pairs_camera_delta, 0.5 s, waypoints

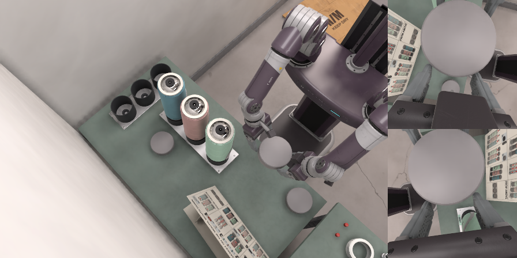R 254 43 1201, 32 59 74, -71 67 -22, 73. L 346 128 1165, -26 5 97, 70 -68 22, 73. Base. Camera 1574, -4 -35 -94

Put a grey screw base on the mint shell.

R: position x=+3 y=+2 z=-1 rotation rx=-0.5 ry=+0.5 rz=-0.2 grip=-1 | L: position x=-2 y=-4 z=+1 rotation rx=+0.5 ry=-0.5 rz=+0.2 grip=-1 | base forward=+9 left=-19 turn_left=+0.0
